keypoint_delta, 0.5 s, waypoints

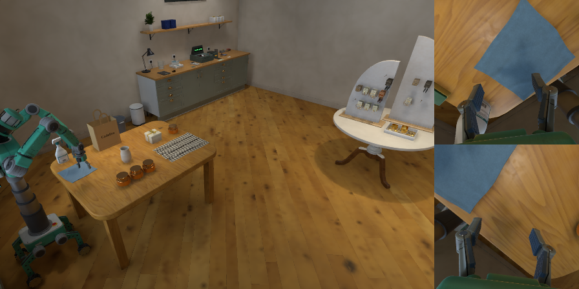R -1184 1383 1883, 0 100 0, 99 0 -11, 86. L -1358 1376 2089, 0 100 -1, 29 -1 -96, 86. Base. Camera 2291, 0 52 85, 100 1 0

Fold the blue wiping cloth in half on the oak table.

R490528571522500460480499539 L493531535463500514534500488 B500500500
